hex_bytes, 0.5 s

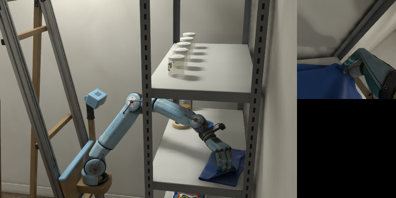R 325 810 1343, 22 88 -41, 41 -47 -78, 1, tips 13 37 125, 21 53 126, 4 53 127, -13 47 122, -28 48 109. Camera 1815, -1 34 94, 100 2 0

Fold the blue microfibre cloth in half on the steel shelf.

81F7BB8F2800800800FFF800800800800800800800800800800800800800800800
